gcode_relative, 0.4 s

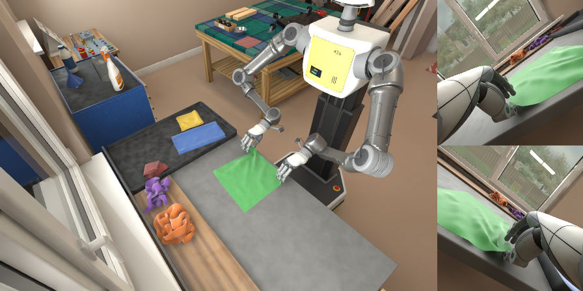R 487 -118 24, 47 0 -88, 88 1 47, 25, tips 16 32 134, 26 71 136, 7 74 136, -11 73 133. L 485 130 25, 47 0 -88, -88 -1 -47, 25, tips 15 -31 134, 26 -71 137, 6 -74 136, -11 -73 133. Base. Camera 1138 607 1061, -37 -59 -72, -81 59 -7

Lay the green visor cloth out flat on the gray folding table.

T1 G91 G1 X-17.5 Y-3.3 Z2.5 A0.0 B0.0 C0.0 S44.6
T1 M100 (thumb) -1.2 -4.3 0.1
T1 M100 (ring) 0.0 1.5 -1.0
T2 G91 G1 X-12.5 Y1.7 Z2.5 A0.0 B0.0 C0.0 S44.1
T2 M100 (thumb) -1.1 2.8 0.4
T2 M100 (index) -1.2 0.1 -0.8
T2 M100 (ring) 0.0 -1.9 -1.0
